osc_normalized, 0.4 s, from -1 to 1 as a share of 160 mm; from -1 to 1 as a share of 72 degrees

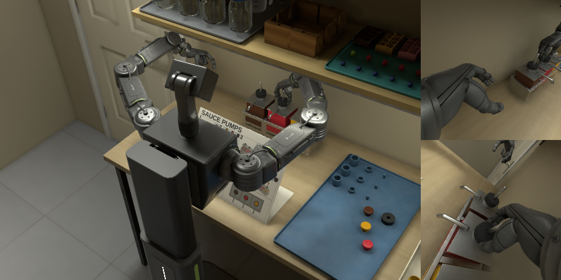R 626 -3 195, 0 0 -100, 24 97 0, 42, tips 12 10 105, 20 65 106, 5 64 106, -8 34 55, -18 32 50. L 580 359 243, -16 -62 -76, -97 26 0, 49, tips 13 -8 104, 20 -70 106, 5 -70 106, -8 -34 55, -18 -33 50. Base. Camera -767 -805 1391, 56 50 -66, 62 -78 -6

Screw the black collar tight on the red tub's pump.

[0.000, 0.000, 0.000, -0.001, 0.001, -0.035, 0.39, 0.007, 0.082, -0.006, -0.006, -0.013, -0.005, 0.000, -0.027, -0.012, 0.000, 0.003, -0.024, 0.005, 0.001, -0.009, 0.000, 0.000, 0.000, 0.000, 0.000, 0.000, -0.21, 0.000, 0.000, 0.000, 0.000, 0.000, 0.000, 0.000, 0.000, 0.000, 0.000, 0.000, 0.000, 0.000, 0.000, 0.000, 0.000, 0.000, 0.000]
